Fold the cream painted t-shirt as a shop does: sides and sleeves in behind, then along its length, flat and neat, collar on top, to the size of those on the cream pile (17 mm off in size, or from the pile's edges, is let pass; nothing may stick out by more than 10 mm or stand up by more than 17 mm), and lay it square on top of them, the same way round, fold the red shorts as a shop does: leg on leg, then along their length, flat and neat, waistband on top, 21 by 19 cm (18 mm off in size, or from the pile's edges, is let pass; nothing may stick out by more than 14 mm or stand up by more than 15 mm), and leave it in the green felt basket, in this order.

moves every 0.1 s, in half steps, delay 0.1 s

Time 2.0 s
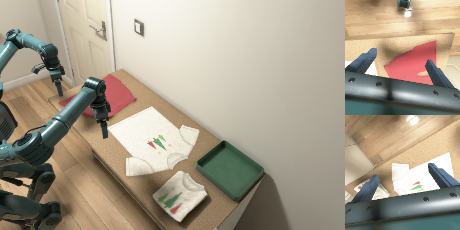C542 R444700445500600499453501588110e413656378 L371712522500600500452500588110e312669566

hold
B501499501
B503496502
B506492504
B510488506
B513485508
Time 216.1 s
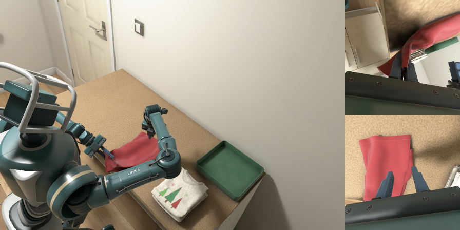C542 R502744474506599515592500460040e516684393 L449762453578555471559447561007e344727510

R534540535499520508500
R531550534495518506500
R527558532495516506500
R524558530495512506500
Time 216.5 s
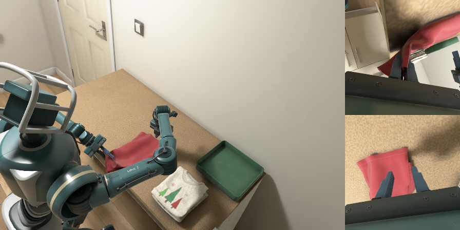C542 R509753482502599512584505445040e512690401 L449762453578555471559447561007e344727510

R521552527496510505500
R512532517499506502500
hold
hold
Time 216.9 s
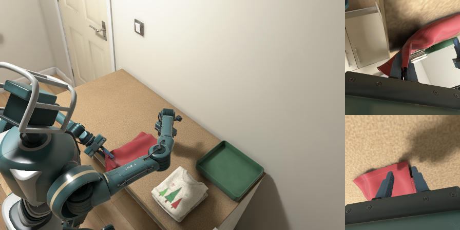C542 R513764487499600508579506439040e507697409 L449762453578555471559447561007e344727510

R500500500500500500500
hold
hold
R500510500
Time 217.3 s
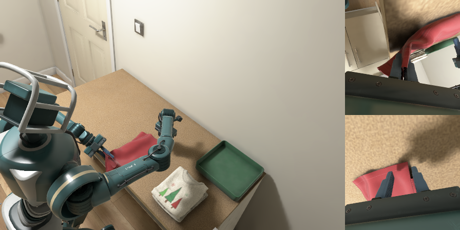C542 R514764487499600509579506439040e507697409 L449762453578555471559447561007e344727510

R500520500
R502528501
R502528501
R500528500
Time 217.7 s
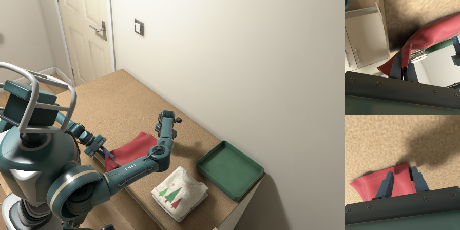C542 R514769488499600509579506439040e507700409 L449762453578555471559447561007e344727510

R502524501
R502514501
hold
hold
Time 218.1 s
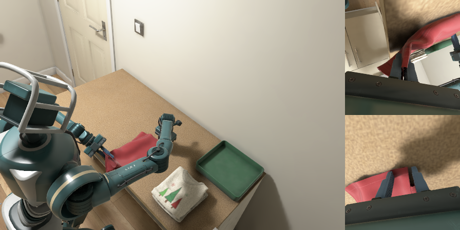C542 R514772488499600509579506439040e506702410 L449762453579555471559447561007e344727510

R497504501500500500460
R497504503
R496504505
R493504506
R497504503
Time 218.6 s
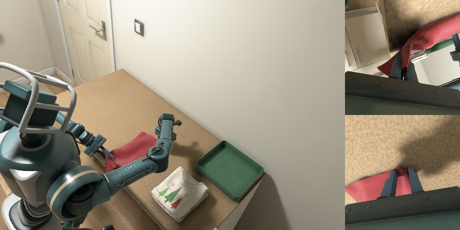C542 R514772488499600509579506439022e506702410 L449762452578555471559447561007e344727510

R500504500
R497504503
hold
hold
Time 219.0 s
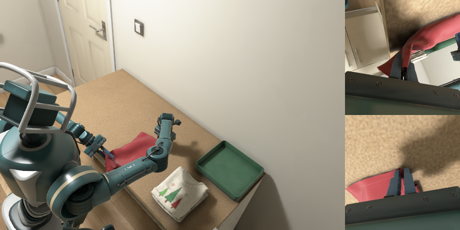C542 R513772489499600509579506439009e505702411 L449762452578555471559447561007e344727510

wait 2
R497502501
R497488501
R497474501
R497462501503502499500
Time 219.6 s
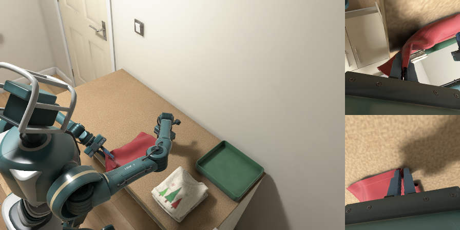C542 R512771489499600509579506439006e505701411 L449762453578555471559447561007e344727510

R496458500503500497500
R493456501
R490452502501500498500
R488452503502500496500
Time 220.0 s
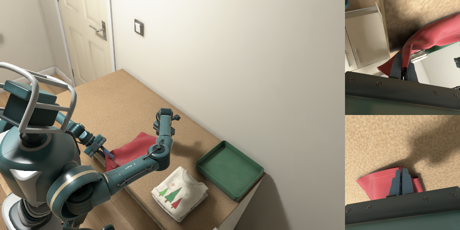C542 R511763489500599510579506439002e507696409 L449762453578555471559447561007e344727510

R487450505503500497500
R481448507503498497500
R476446509503498497500
R471446511504498495500
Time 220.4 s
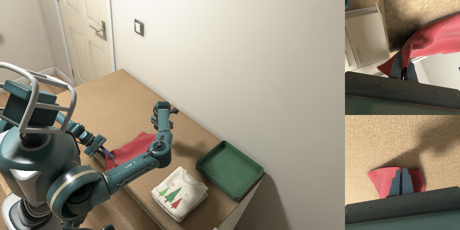C542 R508752490502599513579506439002e508690408 L449762453578555471559447561007e344727510

R467446514504498495500
R467448516504498495500
R464452517504496495500
R462456516
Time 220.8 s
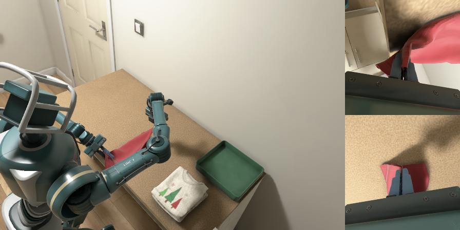C542 R501740493506599516580505441002e506684409 L449762453578555471559447561007e344727510

R462460516503498497500
R463464518503496497500
R460464521503494497500
R460468521503496497500
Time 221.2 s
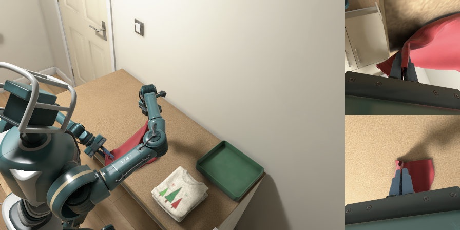C542 R493731497508598519582505443002e503679412 L449762453578555471559447561007e344727510

R460472521503498497500
R460474521502496496500
R460476521502496496500
R460480519503496499500
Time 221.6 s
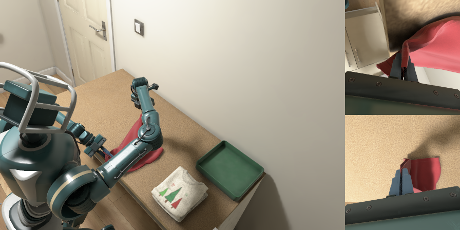C542 R484724501509597521584504446002e497676417 L449762453578555471559447561007e344727510

R463482518503498499500
R467486520503498499500
R470488517503498497500
R482494510
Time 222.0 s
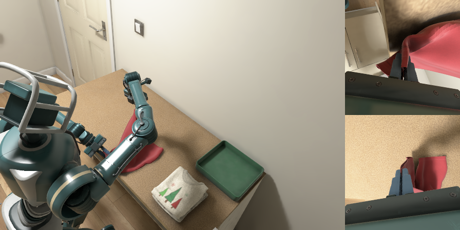C542 R476720506510597523585504447002e491674421 L449762453579555471559447561007e344727510

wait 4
R500498500
hold
hold
hold
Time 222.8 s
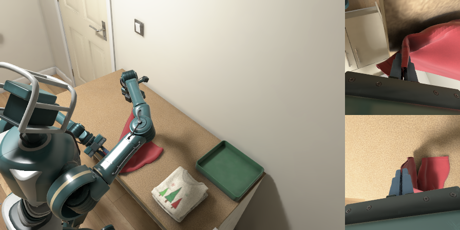C542 R474719507511597524585503448002e490673422 L449762453579555471559447561007e344727510

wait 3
R489494506501496503500 L496500505
R479488512505494504500 L491498509
R471486515506494505500 L488496512e477496496
R468484516506494505500 L485496513e475496493
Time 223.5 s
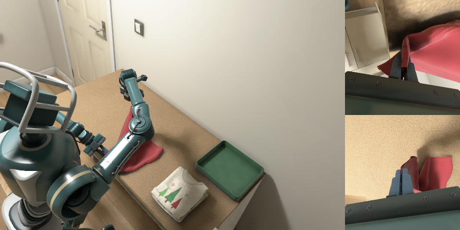C542 R470718509507596526587507451002e488673423 L448761454579555471559447561007e341726509

R463484518506492505500 L485496513e473490497
R460484521508492506500 L484496515e475484497
R460486521510492507500 L484496517e473484497
R457488522510490507500 L484496517
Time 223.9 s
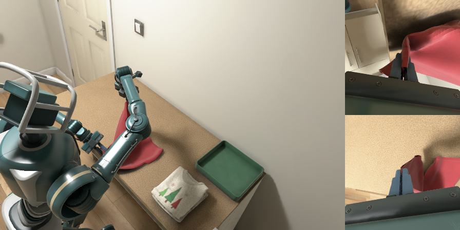C542 R462715513502595531589512456002e486673425 L445761457579555471559447561007e337724509

R458492520508490506500 L484496515
R459492519508492506500 L484496515
R459494519506492505500 L484496515e475486493
R461494518506492505500 L485496513
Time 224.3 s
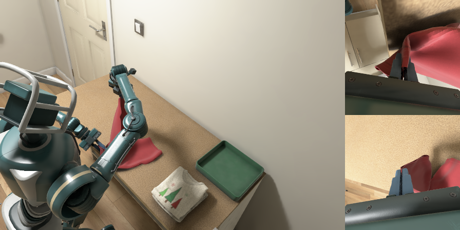C542 R453713517496593537591519463003e483673427 L441760461579555471559447561007e332720508

R467496516507494503500 L486496511
R474496510505496502500 L491496509
R484498506504496502500 L495500506
hold
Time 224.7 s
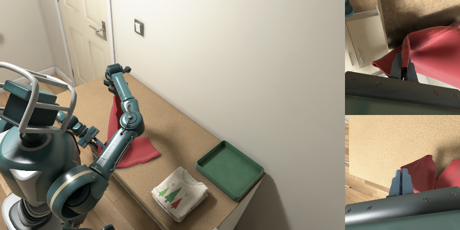C542 R446712520492591540592523468003e479674429 L439759463578555471559447561007e327716507

R500500500 L500500500
hold
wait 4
R493506506501500503500 L497502501
R487516509 L494504504500504500500
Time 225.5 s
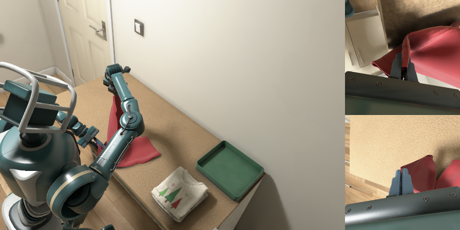C542 R446712520491591541592523468003e480674429 L439759463578555471559447561007e327716507

R483522512501500503500 L493506506
R486522511 L493504506500504500500
R487522509503502503500 L493504506500506500500
R489522510 L493504506500506500500
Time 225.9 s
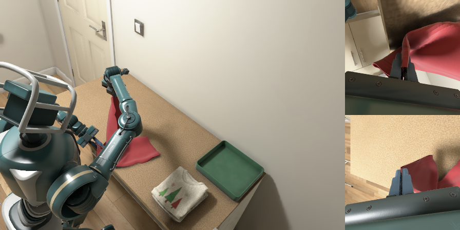C542 R443717522490591541591525468003e477676430 L437760464577555468561447559007e326714507

R491522509503500503500 L493504506500506500500
R492520507503500503500 L493504506500506500500
R495516506 L494504504500506500500
R496514505503502503500 L494502504500506500500
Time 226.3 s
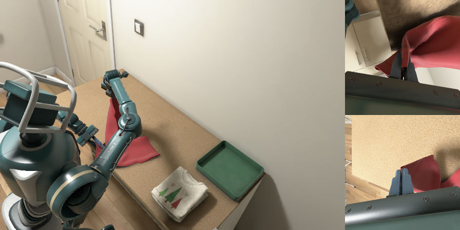C542 R441721524488589543591528468003e477679431 L436761465576555465564447556007e325712507

R497510503 L497502503501506498500
R500506500501502503500 L499500502501506498500
R509502495497506503500 L500500500500504500500
R519500493495508502500
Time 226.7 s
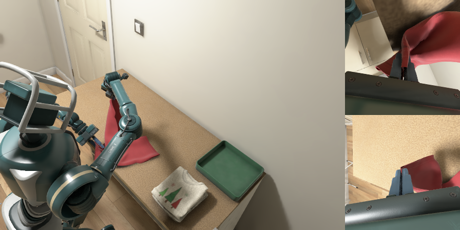C542 R440723524487589544589530466003e478681431 L435761466575554462566447553007e325710508

R529498489493508501500
R535498485494508499500
R543498482494510499500
R547500479493510501500
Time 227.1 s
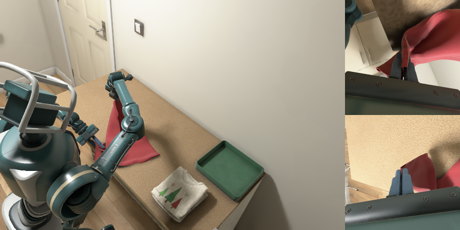C542 R447723522489591540587528459003e480680430 L435761466575554462566447553007e325710508

R544500480493508501500
R544502480493508501500
R540500481493510501500
R537500482493510501500
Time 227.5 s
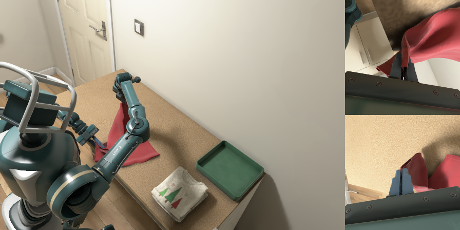C542 R458723517491593536583527451002e487679426 L435761466575554461566447553007e325710508

R534500483494510499500
R532502484494510499500
R532502484494510499500
R532502484496510500500
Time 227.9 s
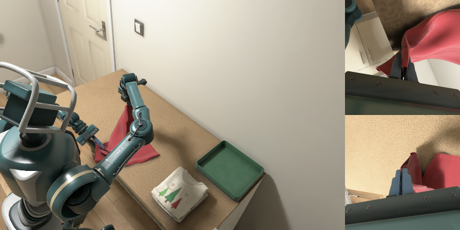C542 R465724514494594532580524444002e489679424 L435761466575554461566447553007e325710508

R530502483496508500500
R528502482496508500500
R525502483496508500500
R524502485496508500500
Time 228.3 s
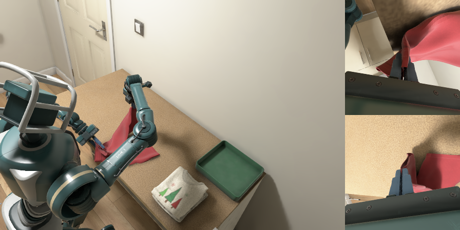C542 R471724510496595530576522439003e493679422 L435761466575554461566447553007e325710508

R524502487496506500500
R520502489496506500500
R512502492
R503500497
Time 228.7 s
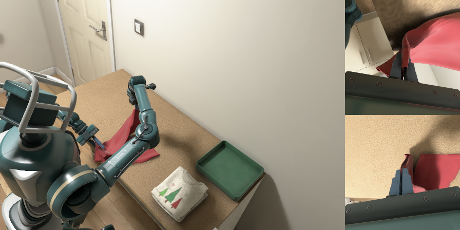C542 R476725507497596527573521434003e495679420 L435761466575554462566447553007e325710508

hold
hold
hold
hold
hold
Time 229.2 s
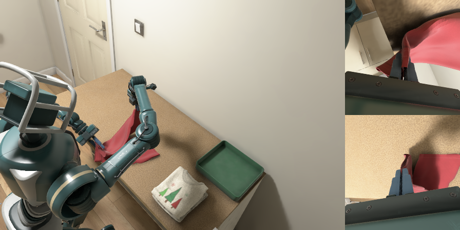C542 R476725507497596527573520434003e495678419 L435761466575554462566447553007e325710508

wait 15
R506502492499502502500
R515504482501504503500
R519504478501504503500
R520506476500504504500
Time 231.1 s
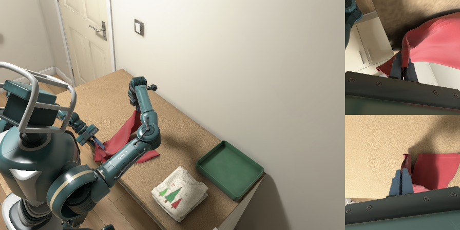C542 R477725505497596527572521433003e497679417 L435761466575554461566447553007e325710508

R520508476500506504500
R522508475500506504500e523498473
R522510475500506504500
R523512473500506504500
